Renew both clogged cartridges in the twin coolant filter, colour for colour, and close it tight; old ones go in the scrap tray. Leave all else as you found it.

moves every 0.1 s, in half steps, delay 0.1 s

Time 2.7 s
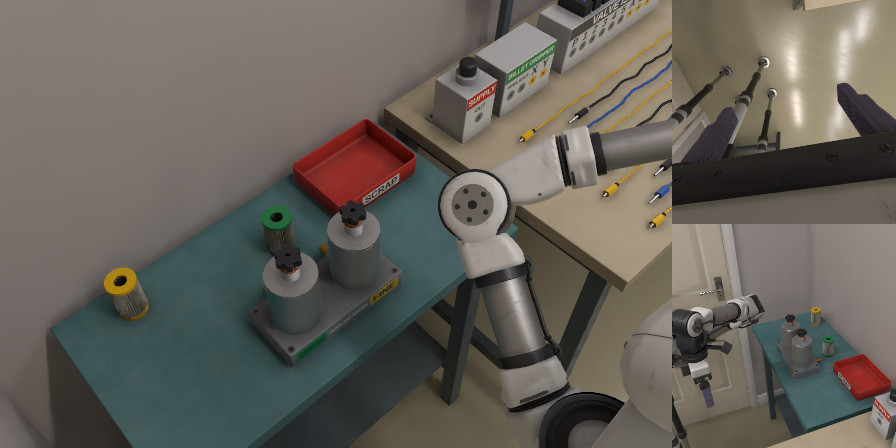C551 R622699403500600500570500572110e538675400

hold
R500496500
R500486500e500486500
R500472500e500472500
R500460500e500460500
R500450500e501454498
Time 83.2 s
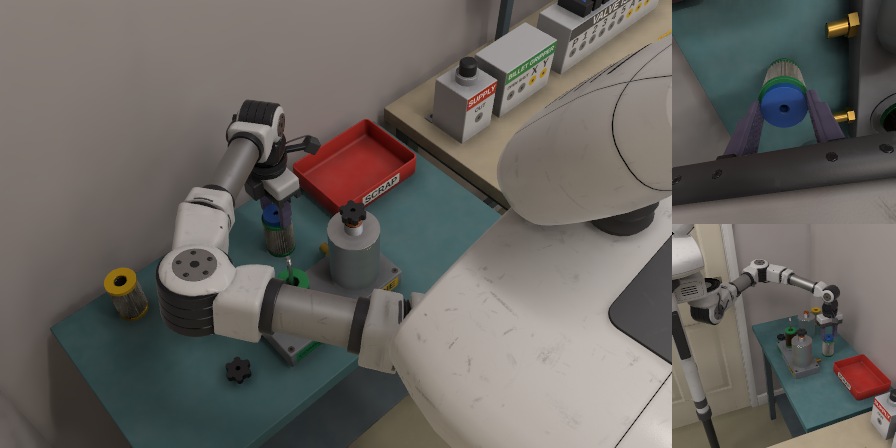C551 R461747458500600500566500425053e450674369

hold
hold
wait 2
R500490500
R500476500e500496497
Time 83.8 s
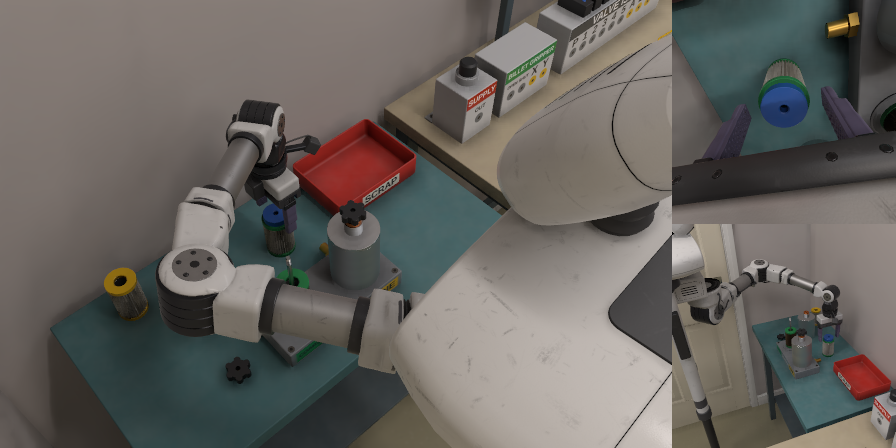C551 R461747458500600500566500425078e450674369

R500454500
R500436500
R500412500
R501400496
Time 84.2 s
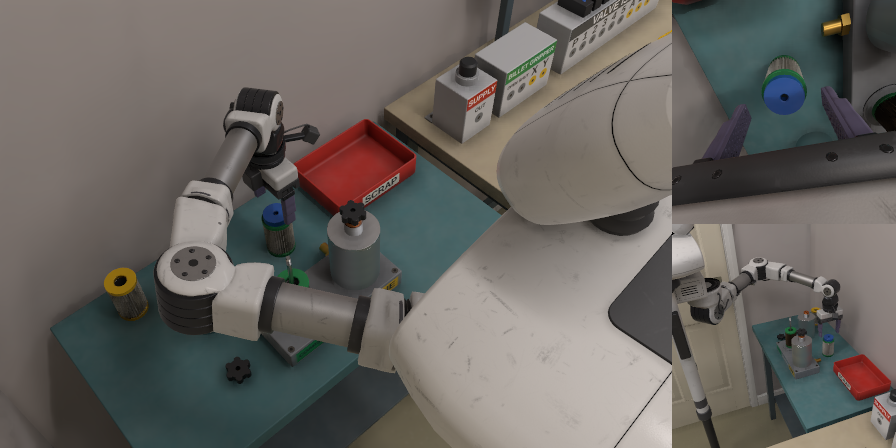C551 R461739458500600500566501425078e450671368

R504396480
R509404458
R514428431
R519454409
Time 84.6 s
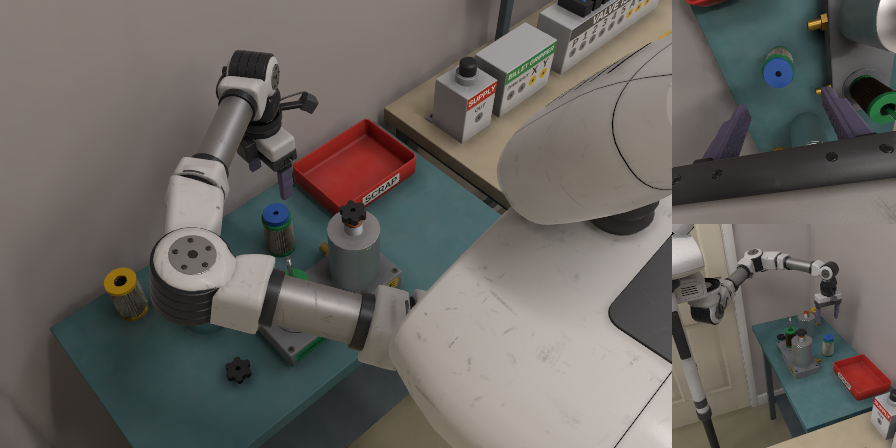C551 R462718454500600501566501425078e451661364

R522480396e501490402
R524492393e505498397
R526500391e509504396
R524506393
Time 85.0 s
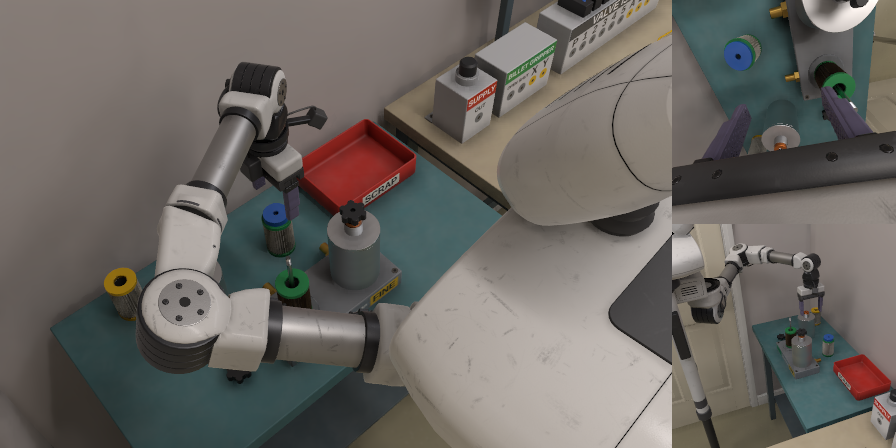C551 R466712434499600501566501425078e452657345

R520528404
R516552425
R510580456
R506594484
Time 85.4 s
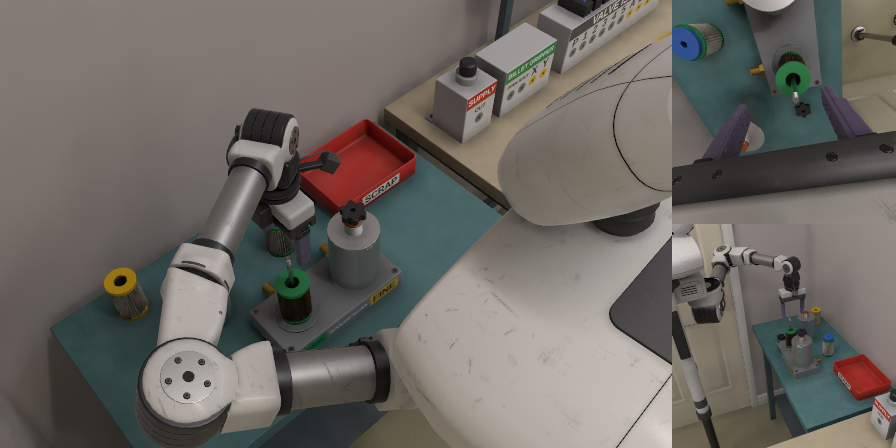C551 R471717415499600501566501425078e455659326

R501586498
R500566500
R500544500
R500530500e496522502
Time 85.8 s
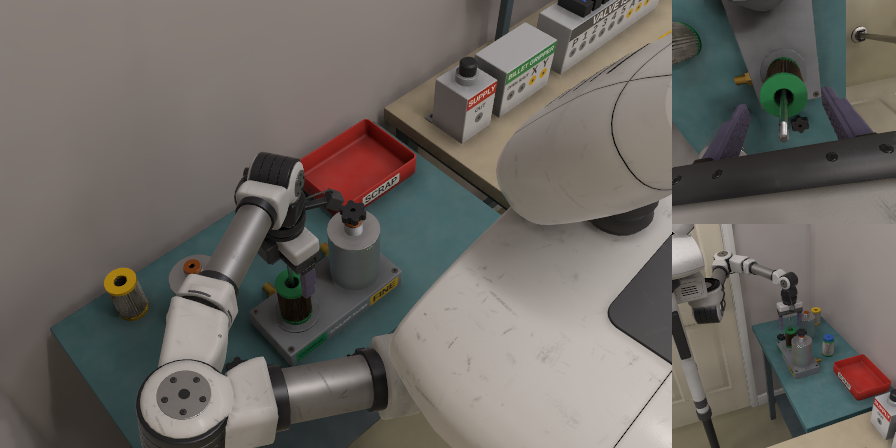C551 R471733413500600500566500425078e454666325

R500520500
R500516500
hold
R500504500
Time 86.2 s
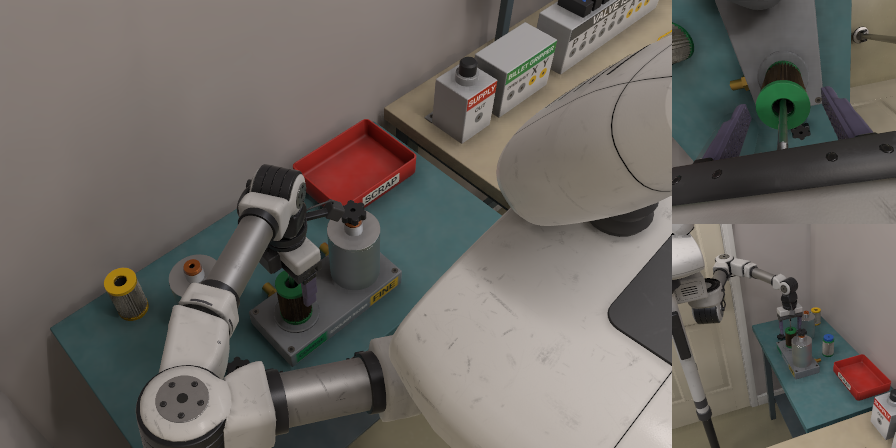C551 R471738413500600500566500425078e453670325

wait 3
R500500500500500500460
R500500500500500500460
R500500500500500500460
hold
hold
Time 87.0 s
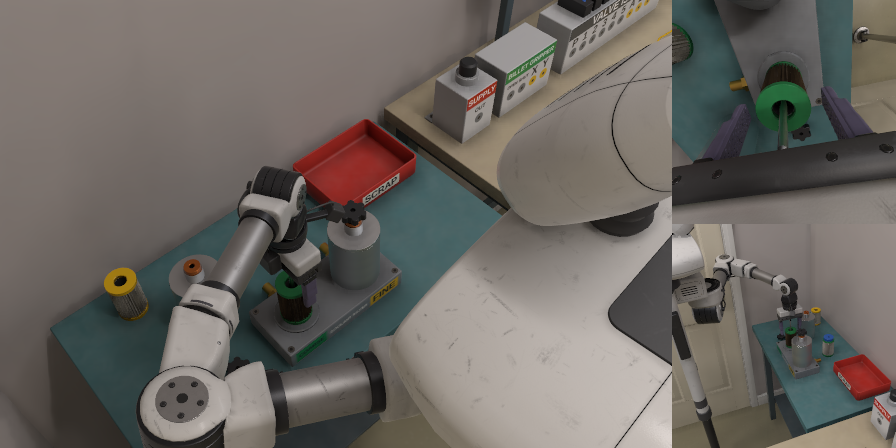C551 R471739413500600500566500425073e453670325

R500500500500500500460
R500500500500500500490
R500500500500500500490
R500500500500500500490
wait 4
R500496500
R500492500
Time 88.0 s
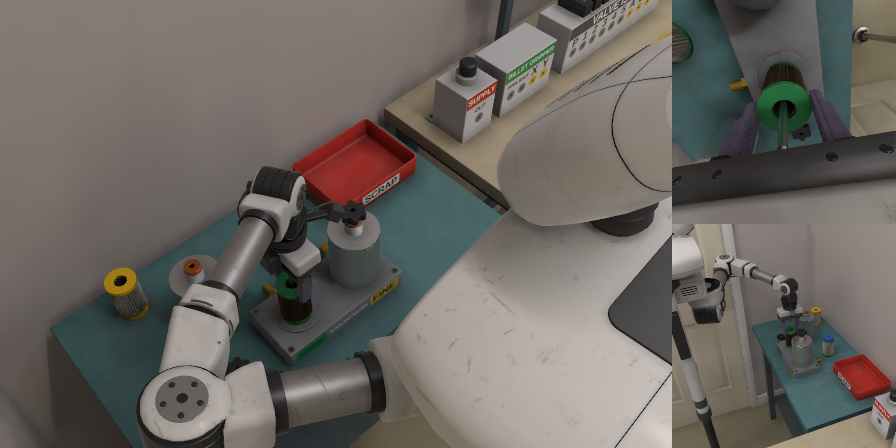C551 R471739413500600500566500425055e453670325

R500488500
R500488500
R500488500
R500488500
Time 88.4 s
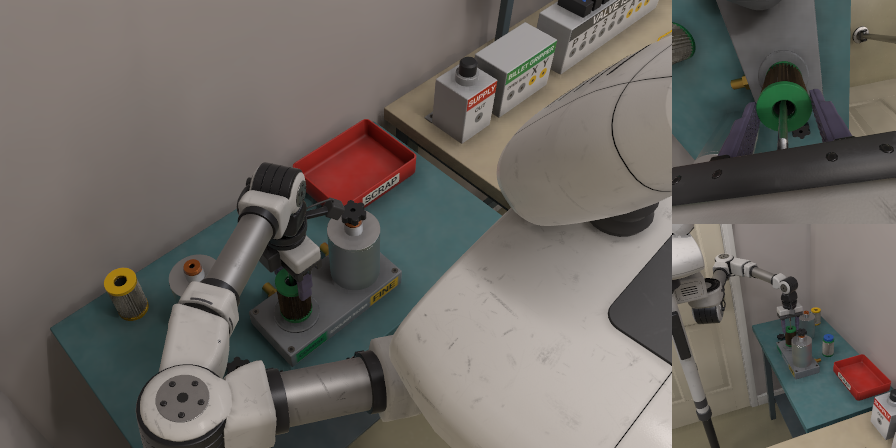C551 R471737413500600500566500425055e454669325

R500488500
R500490500
R500490500
R499490502
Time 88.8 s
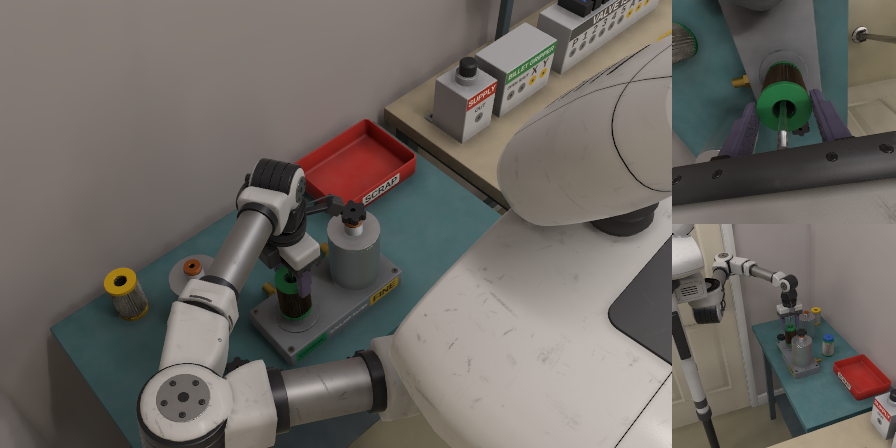C551 R471735413500600500566500425055e454668325

hold
hold
hold
R501488498
R501474498
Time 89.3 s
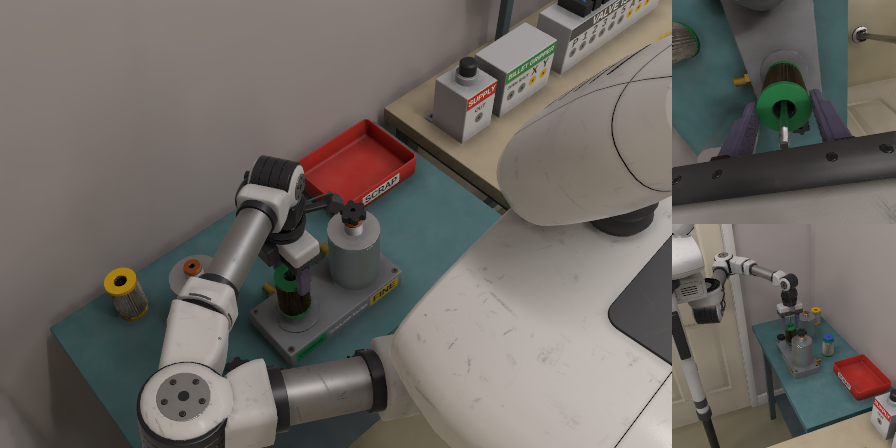C551 R471734413500600500566500425055e454667325

R500454497
R498436499
R500414500
R502400501
